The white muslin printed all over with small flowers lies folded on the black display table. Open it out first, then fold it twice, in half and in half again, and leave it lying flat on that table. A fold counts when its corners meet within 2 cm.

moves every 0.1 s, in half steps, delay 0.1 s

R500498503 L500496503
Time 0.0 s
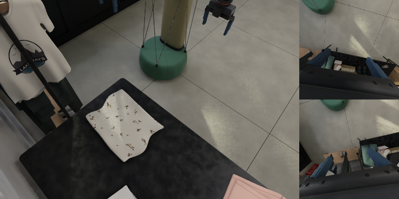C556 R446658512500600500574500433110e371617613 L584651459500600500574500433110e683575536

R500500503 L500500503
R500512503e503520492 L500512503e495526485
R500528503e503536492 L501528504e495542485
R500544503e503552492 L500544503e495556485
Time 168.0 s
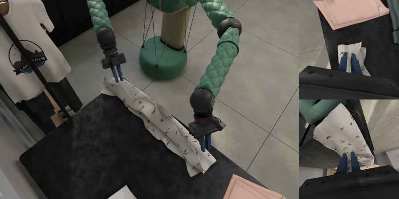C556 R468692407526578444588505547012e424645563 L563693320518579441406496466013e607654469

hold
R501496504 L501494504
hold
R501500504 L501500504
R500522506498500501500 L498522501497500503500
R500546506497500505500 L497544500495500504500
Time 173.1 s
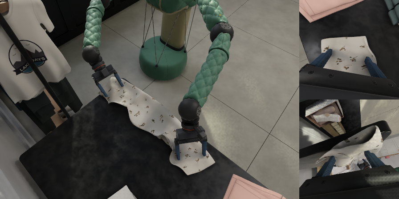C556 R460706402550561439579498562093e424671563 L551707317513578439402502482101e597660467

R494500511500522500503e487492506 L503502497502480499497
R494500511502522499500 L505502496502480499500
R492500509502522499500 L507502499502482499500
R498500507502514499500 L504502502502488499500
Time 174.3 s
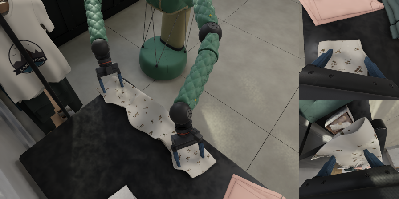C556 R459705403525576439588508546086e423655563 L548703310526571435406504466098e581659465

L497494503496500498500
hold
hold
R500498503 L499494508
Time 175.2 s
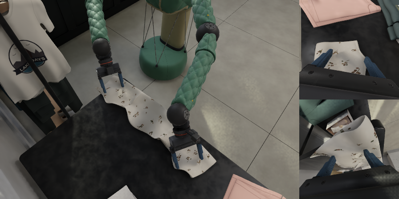C556 R460705404524577441588508547087e424655562 L547703309527570434406504466098e579660465

hold
R501496504
L497496505496500498500
L491498502489500494500
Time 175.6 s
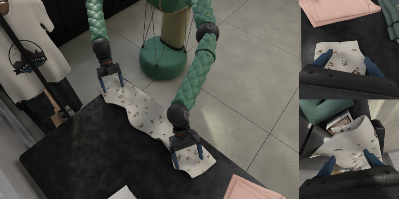C556 R460705404524577441588508547086e424654562 L547703309527569433406504466098e580660465

L489502502489502491500
L493506504493502492500
L500506506
L502506509500500497500
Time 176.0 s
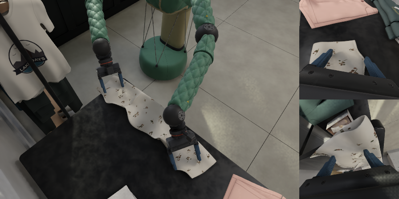C556 R460705404524577441588508547086e424654562 L546706308530565430406507466098e579661465

L502502509500500497500
hold
L501498507502500499500
hold
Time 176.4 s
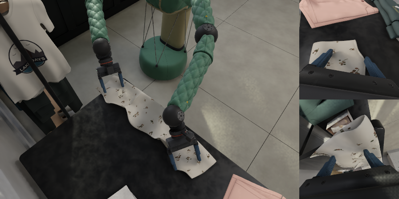C556 R460705404524577441588508547086e424655562 L546706309530564430406508466098e578662465

hold
L502498509
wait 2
L502498509502500499512
hold
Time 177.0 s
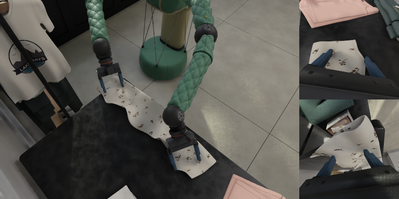C556 R460705404524577441588508547087e425655562 L546706309530564430406508466098e578662465

hold
hold
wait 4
L501494507503500492500
L501492510505500488500
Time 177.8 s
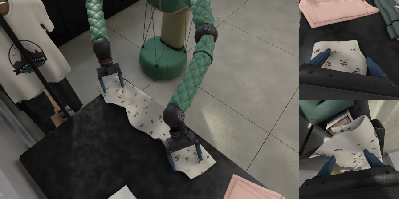C556 R460705404524577441588508547086e425655562 L546706309531565430406508466110e577661465

L499490517505500485500
L497490524505500488500
L494494529503500492500e473506499
L493496532e492502499
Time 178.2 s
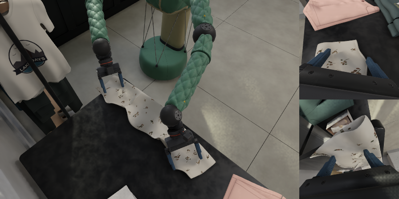C556 R460705404524577441588508547086e425655562 L545705311536564432407516466110e578660465

Re528514486 L493496532
L492498531e493512501
R500496503 L496498522
L501500513
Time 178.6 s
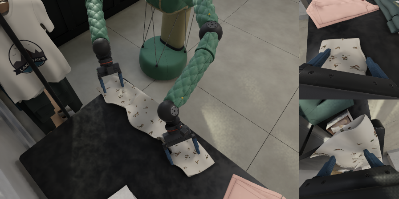C556 R460705404524577441588508547087e425655562 L544705316536563432407517466110e586659466

hold
hold
hold
L498492501
L497486500
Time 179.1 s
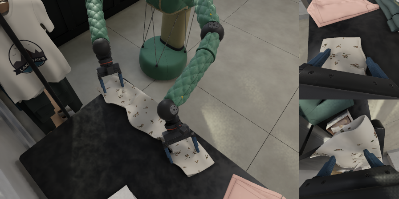C556 R460705404524577441588508547086e425655562 L544705316536564432407517466110e585658466

L501474502
L507466502502502499493
L517470501505508506500
L521486500509514516485
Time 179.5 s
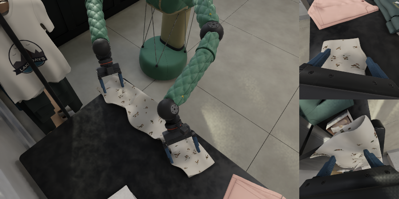C556 R460705404524577441588508547086e425654562 L544701315536564432407518468110e586657466

L531498499512518524500
L531504499512520524480
L534504500513520521500
L528504502509516516500
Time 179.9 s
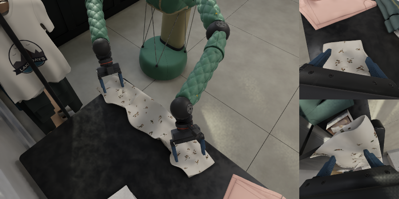C556 R460705404524577441588508547087e424654562 L550701314517574435402506480090e596658467

L518500503505510512500
L505498506501504504500
hold
L500494506
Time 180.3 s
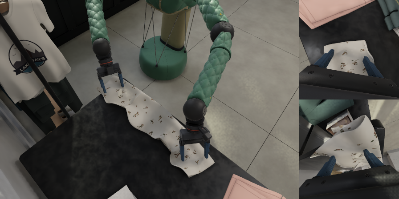C556 R460705404524577441588508547087e424655562 L553703314509577437401500487090e599659467

hold
L501494504
hold
L502494506
hold
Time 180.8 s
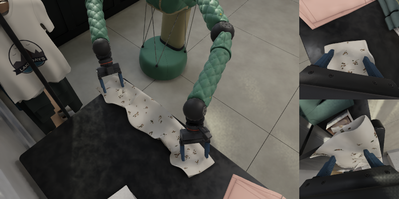C556 R460705404524577441588508547086e424655562 L553702314509577437401500486090e599659467

hold
hold
L504502505500500500488
L510508505500500500480
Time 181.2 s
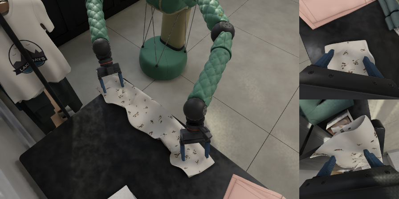C556 R460705404524577441588508547087e424655562 L554703314509577437401500487090e599659467

L512514505
L510512505
L505510506
L502504506
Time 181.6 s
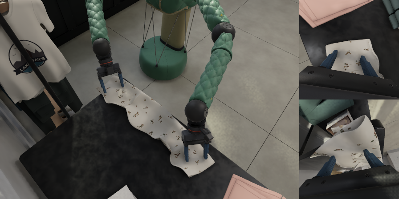C556 R460705404524577441588508547087e424655562 L556706314509577437401500486070e601660467

L500500506
L500500506500498500500
L504500507500496500500
L508500509500492500500
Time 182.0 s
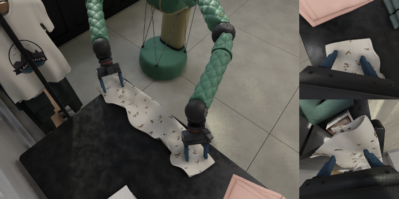C556 R460705404524577441588508547087e425655562 L556706315509577436401500485070e601661468

L515500514500488500500
L520500517500484500500
L526498517502482499500
L526500517502480499500e471500494
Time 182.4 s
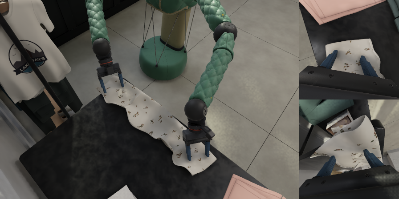C556 R460705404524577441588508547087e425655562 L559706317516576437403500475070e604660468

L523500517502482499500
L519498516500486500500
hold
hold
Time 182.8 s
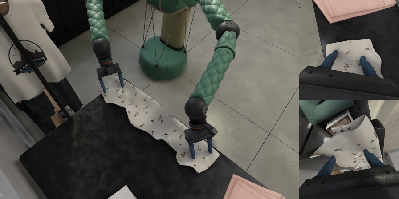C556 R460705404524577441588508547086e425655562 L563706319521576439406499466070e606659468

L501500504
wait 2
R498480507500500500492e522500489 L502482506503498500494e464512495
R495466512500502500481 L502462509503498500490e468496493
R493456519500504494500 L495442515500500500490
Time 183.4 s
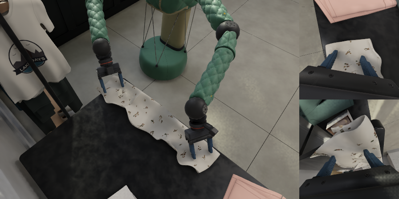C556 R459704404524577441588508547078e423652563 L563705319522577440406500466060e606658468

R492462528501508486495 L483428523499500498484
R488468532504514478500 L456430535
R489482530505518472495 L430444545500500500491
R491490529505520469500 L413462549
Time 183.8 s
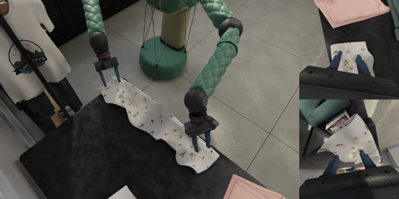C556 R457697409528576441592497540058e415651568 L557693324522576439406500466036e608653469

R489492530505520469495 L409472550501500502492
R489488533507520468500 L405482556504498507500e454498490
R488488535507520468497 L407490557507494515496e452500491
R489490533505520469500 L405496558512490524500e444506490
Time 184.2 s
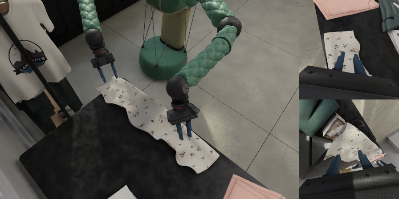C556 R455696414536571439593475526050e406652574 L539688334520578441407498465023e605652468

R491494532504520468497e478532517 L401500560516488528495e442512492
R490500528505520466500 L404500557518486532500e445514492
R488492523507520468497 L401498560518486532496
R493500525507520468500 L402500561518486532500
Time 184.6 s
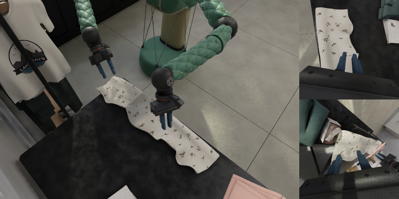C556 R453695420542564436588453511044e399655580 L518689345508587451412483455014e599652467

R491502523505520469497 L404502560516488531496
R490502522505520469500 L399500561518488532500
R491504521505520469497 L399500561516486531500
R493504522504520468500 L402500561516486531500e452518494
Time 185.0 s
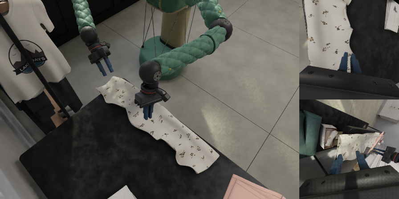C556 R451697424546558433576435496038e393659585 L498690357493592461422471445010e593656466

R493506522505520466497 L402498561516486534490e456518495
R493506519505520469500 L408496561516488534500e462520496
R494506518505520469500 L409498560515488529500
R494508521505520469500 L411508562511492519500
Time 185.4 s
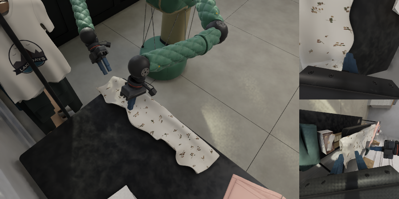C556 R449699427548550428558420484035e388662590 L479690369475592470436461434000e589658466

R494514524507520468496 L412516563
R494518524507520468500e491528513 L425522557
R497522524505520469500e492530512 L438522548
R500526521504518470500e495528507 L450522540
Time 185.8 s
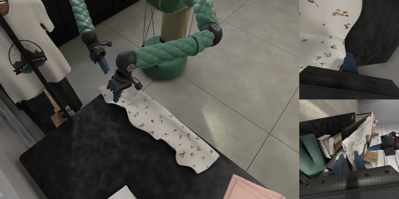C556 R448703431548542423535410473031e384664595 L462694381471592473440460431000e583662466

R500524518503516473500e498526504 L464514531
R502516514504510483500e503528497 L480508520
Re506530498 L491498508
hold
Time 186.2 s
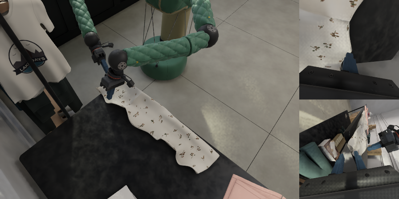C556 R448707434546537420519407468031e382663597 L455698385470592473440460431000e580663466

hold
hold
L500496503
R503494500
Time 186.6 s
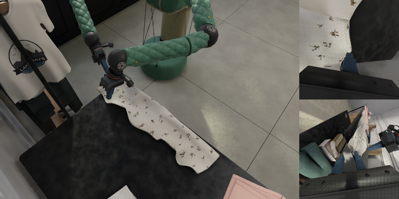C556 R448708434546537420519407468031e382664597 L455698385470592473439460431000e580663466

hold
R504494502
hold
hold
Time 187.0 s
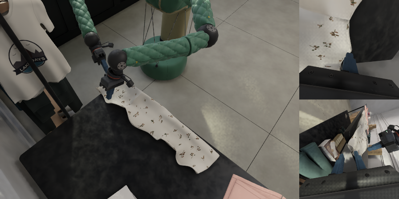C556 R448707434547537420519407468031e382664597 L455698385470592473440460431000e580663466

hold
R491506489496500498509
R479518476492498497526
R469534461490496495500
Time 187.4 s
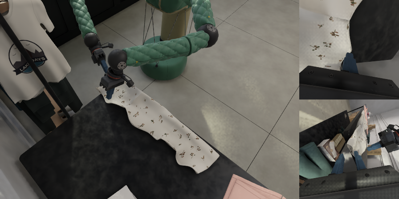C556 R447709431547535419518406470031e384672596 L455698385470592473440460431000e580663466

R462534451489496494540
R461534446492498494520
R465530448495500497509
R478520456e567546450
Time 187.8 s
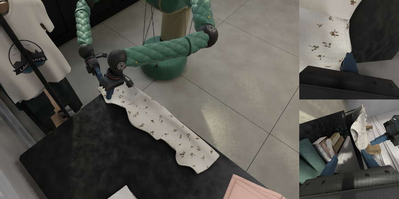C556 R439717420550529419516404475080e394695591 L455698385470592473439460431000e580663466

R485514465e559528455
R491504481e544518465
Re529514478
L498496504
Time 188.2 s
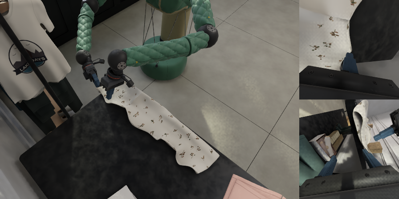C556 R437720415550529419516404476080e400697587 L455698385470592473440460431000e580663466

R500494503500500500500
R500494503
hold
hold
L500496503
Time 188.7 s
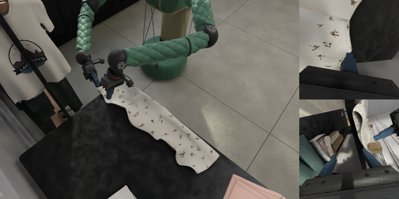C556 R437719415551529419515404475080e400697587 L455698385470592473440460431000e580663466

R498494504
R497494503
R497494503
hold
hold
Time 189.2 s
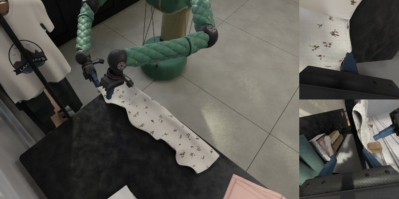C556 R436719415550529419515404475080e400697587 L455698385470592473440460431000e580663466

R503500495
R507504486
R511502480
R513494481
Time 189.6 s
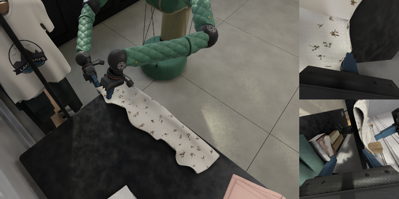C556 R437721412551529419515404475080e403698584 L455698385470592473440460431000e580663466

R512484484 L501494504
R509476489 L501494504
R508474493
R507476496
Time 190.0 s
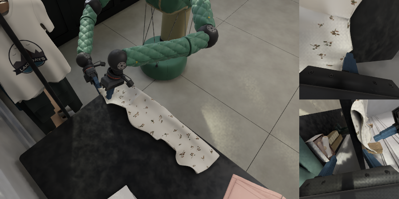C556 R439718409550529419516404476080e406696581 L455698386470592473440460431000e580663466

R513484491
R521488484 L500496503
R524492482
R524494485e546498465
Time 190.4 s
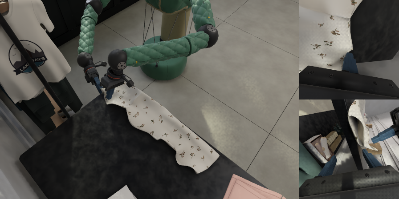C556 R443716406551529419515404475080e409695578 L455698385470592473440460431000e580663466

R516498488
R512498492
R509502498
R501502502
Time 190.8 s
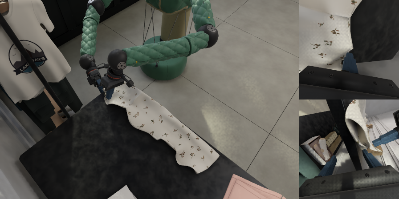C556 R446717403551529419515404475080e413694575 L455698386470592473440460431000e580663466

R498502504
hold
hold
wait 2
L505512493
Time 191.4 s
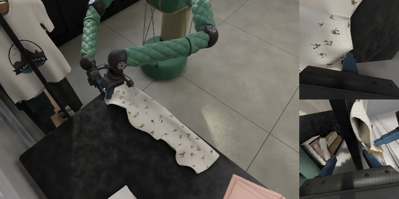C556 R446718403550529419515404475080e413695575 L455698385470592473440460431000e580663466

L508530485
R500496503 L508538488
L502532499e483518502
R498494507 L500524503e483514502
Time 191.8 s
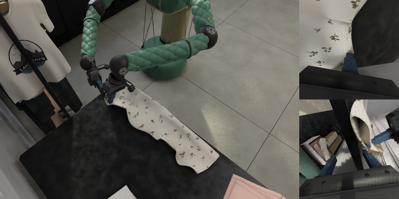C556 R445718403550529419515404475080e413695575 L456705383470592473439460431000e580666466

R495494510 L498516504
R494494511
R494494511 L501500504
R492494509
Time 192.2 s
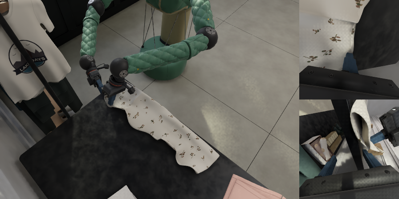C556 R444718404550529419515404475080e411695577 L456708383470592473440460431000e580666466

R494494508
hold
hold
hold
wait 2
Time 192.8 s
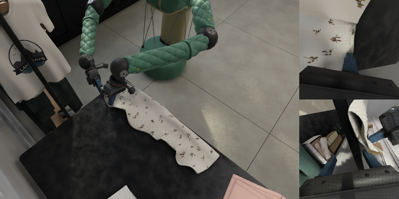C556 R444718405550529419515404475080e411695577 L456708383470592473440460431000e581666466

R501494504
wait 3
R497492505
R491488508
R484486509
R478488511
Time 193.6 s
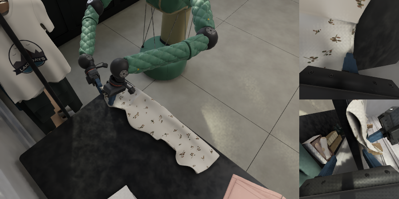C556 R442717406550529419515404475080e409695578 L456708383470592473440460431000e581666466

R478490514
R481492514
R489492509
hold
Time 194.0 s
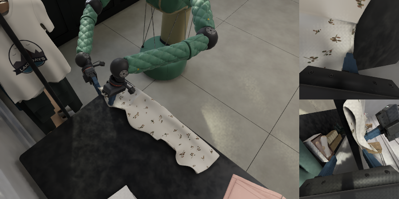C556 R438716407550529419515404475080e407695580 L456708383470592473440460431000e581666466

hold
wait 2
R507492496
R515490487
R523490480
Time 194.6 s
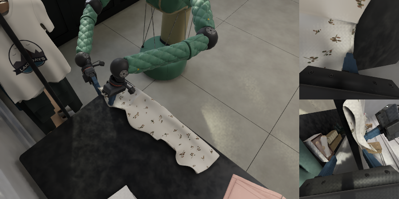C556 R439716406551529419515404476080e409695578 L456708383470592473440460431000e581666466

R521494482e549496462
R524496485e549498465
R519498489e548502469
R518502490e549506471
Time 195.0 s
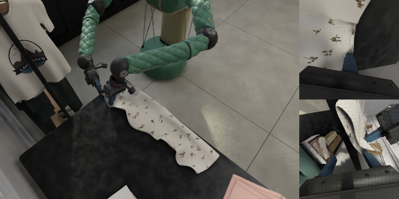C556 R444716402551529419515404475080e414694574 L456708383470592473440460431000e580666466

R513504494
R509504498
R501504502
R500502503
